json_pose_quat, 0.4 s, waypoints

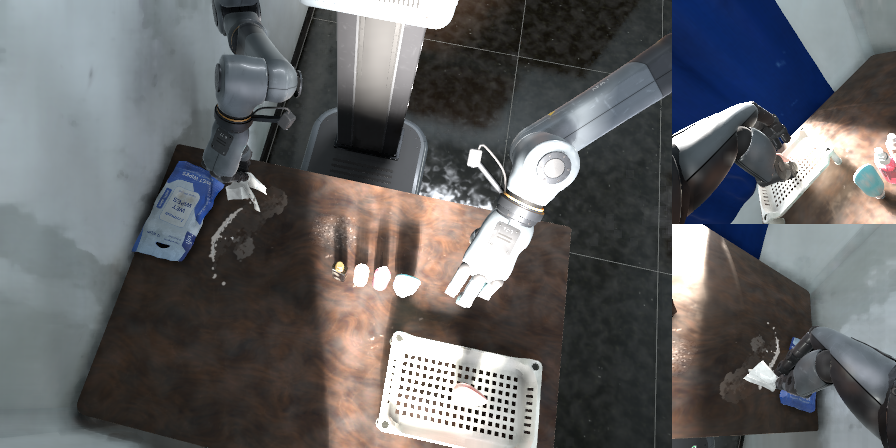R 400 -184 148, -17 4 -98, 91 -38 -17, 0, tips 14 39 124, 24 50 125, 6 49 125, -13 48 121. L 542 243 251, 26 -6 -96, -93 25 -26, 30, tips 17 -23 123, 26 -70 124, 6 -70 125, -13 -40 66. Camera 762 92 1019, -33 -8 -94, -23 97 0
{"right": {"position": [0.400, -0.184, 0.148], "rotation": [0.065, -0.827, -0.555, 0.059], "gripper": 0.000, "thumb": [0.014, 0.039, 0.124], "index": [0.024, 0.050, 0.125], "middle": [0.006, 0.049, 0.125], "ring": [-0.013, 0.048, 0.121]}, "left": {"position": [0.542, 0.243, 0.251], "rotation": [0.083, -0.605, 0.785, -0.104], "gripper": 0.030, "thumb": [0.017, -0.023, 0.123], "index": [0.026, -0.070, 0.124], "middle": [0.006, -0.070, 0.125], "ring": [-0.013, -0.040, 0.066]}}

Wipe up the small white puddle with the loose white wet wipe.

{"right": {"position": [0.399, -0.184, 0.147], "thumb": [0.017, 0.047, 0.122], "index": [0.024, 0.045, 0.123], "middle": [0.006, 0.045, 0.124]}, "left": {"position": [0.542, 0.243, 0.250], "rotation": [0.082, -0.605, 0.785, -0.106], "gripper": 0.031, "thumb": [0.016, -0.024, 0.123], "index": [0.026, -0.069, 0.124], "middle": [0.006, -0.070, 0.124]}}
